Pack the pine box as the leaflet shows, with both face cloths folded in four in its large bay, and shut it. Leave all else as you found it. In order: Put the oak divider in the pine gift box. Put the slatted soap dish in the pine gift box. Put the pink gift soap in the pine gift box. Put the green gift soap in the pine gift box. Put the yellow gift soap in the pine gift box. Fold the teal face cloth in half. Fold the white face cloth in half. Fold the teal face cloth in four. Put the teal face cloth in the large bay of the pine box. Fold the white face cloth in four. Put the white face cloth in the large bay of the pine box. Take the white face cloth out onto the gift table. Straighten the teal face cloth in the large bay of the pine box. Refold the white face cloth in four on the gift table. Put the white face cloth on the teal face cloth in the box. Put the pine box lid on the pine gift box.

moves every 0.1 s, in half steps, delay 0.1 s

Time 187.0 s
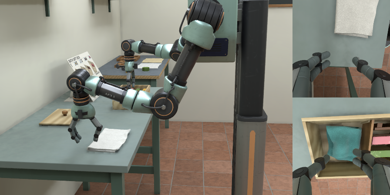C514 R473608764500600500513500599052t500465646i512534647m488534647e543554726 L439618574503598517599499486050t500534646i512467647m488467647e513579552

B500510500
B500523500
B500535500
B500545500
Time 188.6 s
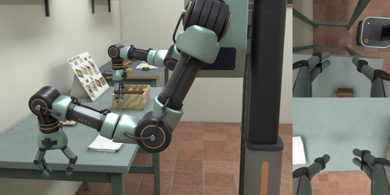C514 R462608690500600501513499599052t500465646i512534647m488534647e532554654 L428618501503598518599499487050t500534646i512467647m488467647e503579480

hold
hold
hold
hold
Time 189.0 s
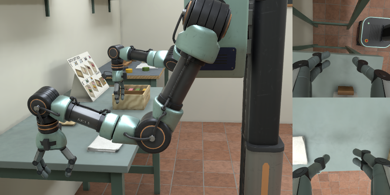C514 R462609690500600500513500599052t500465646i512534647m488534647e532554652 L428617501503598517599499487050t500534646i512467647m488467647e502579478

hold
hold
hold
hold
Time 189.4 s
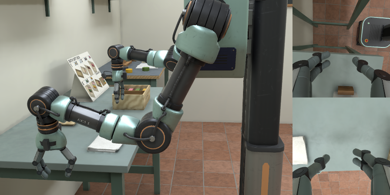C514 R461608690500600500513500599052t500465646i512534647m488534647e532554652 L428618500503598517599499487050t500534646i512467647m488467647e502579478

hold
R502498483
R502500466500502500500
R502504453
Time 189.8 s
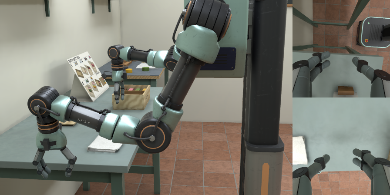C514 R462609689500600500513500599052t500465646i512534647m488534647e532555652 L428618500503598517599499487050t500534646i512467647m488467647e502579478

R500506447500502500500
R498510441500504500500
R496510445
R496512445500502500500
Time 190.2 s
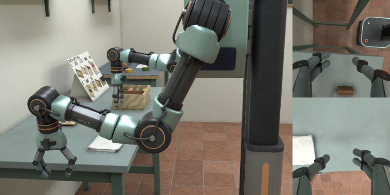C514 R461610678500600500515500599052t500465646i512534647m488534647e535559649 L428618500503598517599499487050t500534646i512467647m488467647e502579478

R498512444500502500500
R498512444500504500500
R500514444
R501516442
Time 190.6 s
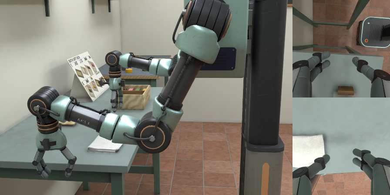C514 R460614667500600501517499599052t500465646i512534647m488534647e536564645 L428618500503598517599499487050t500534646i512467647m488467647e502579478

R499518443500502500500
R499520443
R499522446500502500500
R500526450
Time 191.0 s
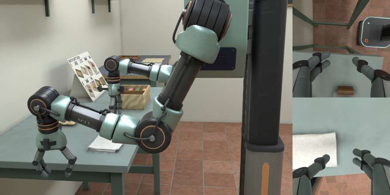C514 R460618654500600501519499598052t500465646i512534647m488534647e537570637 L428618500503598517599499487050t500534646i512467647m488467647e502579478

R499532453500502500500
R500536460
R500540467
R501536474
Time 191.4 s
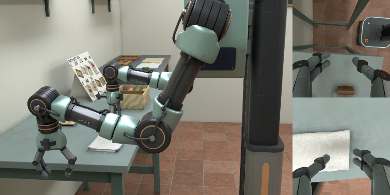C514 R459625644500600501520499598052t500465646i512534647m488534647e537575629 L428618500503598517599499487050t500534646i512467647m488467647e502579478

R501526484
R500512493
hold
hold
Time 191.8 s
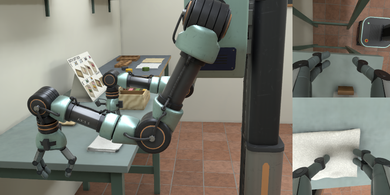C514 R459632641500600501520499598052t500465646i512534647m488534647e537578625 L428618500503598517599499487050t500534646i512467647m488467647e502579478

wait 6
R502502499
R502504499
R502504499
R502506499
